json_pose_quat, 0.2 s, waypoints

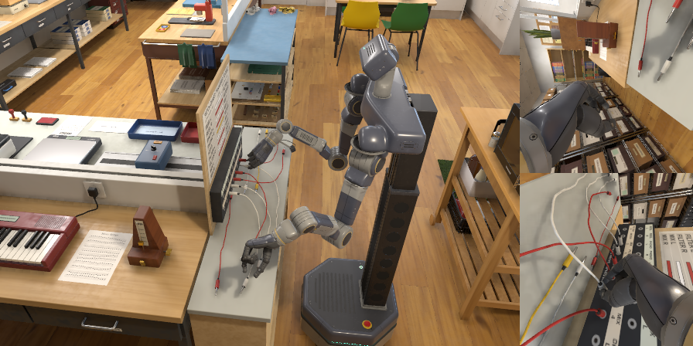R 536 -106 106, 68 -10 -73, 14 99 0, 1, tips 12 36 124, 17 59 125, 7 45 63, -10 43 56, -22 42 51. L 445 562 185, 25 66 -71, -93 36 0, 12, tips 15 -27 124, 15 -67 125, 6 -43 74, -10 -40 66, -22 -39 60. Base. Camera 316 1390 1222, 9 -79 -61, -99 -11 -1
{"right": {"position": [0.536, -0.106, 0.106], "rotation": [0.366, 0.067, 0.928, -0.028], "gripper": 0.001, "thumb": [0.012, 0.036, 0.124], "index": [0.017, 0.059, 0.125], "middle": [0.007, 0.045, 0.063], "ring": [-0.010, 0.043, 0.056], "little": [-0.022, 0.042, 0.051]}, "left": {"position": [0.445, 0.562, 0.185], "rotation": [0.315, -0.523, 0.762, 0.216], "gripper": 0.012, "thumb": [0.015, -0.027, 0.124], "index": [0.015, -0.067, 0.125], "middle": [0.006, -0.043, 0.074], "ring": [-0.010, -0.040, 0.066], "little": [-0.022, -0.039, 0.060]}, "base": [0.000, 0.000, 0.000]}

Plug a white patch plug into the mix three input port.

{"right": {"position": [0.538, -0.107, 0.106], "rotation": [0.360, 0.069, 0.930, -0.028], "gripper": 0.000, "thumb": [0.014, 0.043, 0.121], "index": [0.017, 0.052, 0.123], "middle": [0.007, 0.045, 0.062], "ring": [-0.011, 0.043, 0.055], "little": [-0.021, 0.041, 0.051]}, "left": {"rotation": [0.314, -0.521, 0.765, 0.212], "gripper": 0.013, "thumb": [0.016, -0.027, 0.124]}}
